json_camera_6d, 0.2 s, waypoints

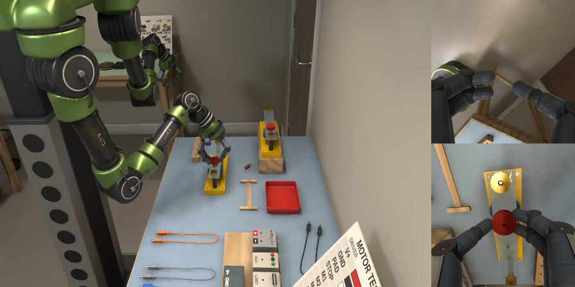R -3 55 1348, 10 86 50, -99 4 12, 25, tips 0 -22 145, 12 20 146, -12 20 146. L -230 -297 1906, 5 86 51, 88 -28 38, 22, tips 0 20 130, 12 -19 130, -12 -19 131. Base. Camera 851, -5 -86 -51
{"right": {"position": [-0.003, 0.055, 1.348], "rotation": [-0.081, 0.511, -0.856, -0.992, 0.041, 0.118], "gripper": 0.025, "thumb": [0.000, -0.022, 0.145], "index": [0.012, 0.020, 0.146], "middle": [-0.012, 0.020, 0.146]}, "left": {"position": [-0.230, -0.297, 1.906], "rotation": [-0.463, -0.431, 0.774, 0.885, -0.277, 0.375], "gripper": 0.022, "thumb": [0.000, 0.020, 0.130], "index": [0.012, -0.019, 0.130], "middle": [-0.012, -0.019, 0.131]}, "base": [0.000, 0.000, 0.000]}

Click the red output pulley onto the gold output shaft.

{"right": {"position": [-0.002, 0.060, 1.351], "rotation": [-0.081, 0.508, -0.857, -0.993, 0.036, 0.115], "gripper": 0.011, "thumb": [0.000, -0.015, 0.143], "index": [0.012, 0.016, 0.145], "middle": [-0.012, 0.012, 0.144]}, "left": {"position": [-0.230, -0.297, 1.906], "rotation": [-0.463, -0.431, 0.774, 0.885, -0.277, 0.375], "gripper": 0.022, "thumb": [0.000, 0.020, 0.130], "index": [0.012, -0.019, 0.130], "middle": [-0.012, -0.019, 0.131]}, "base": [0.000, 0.000, 0.000]}
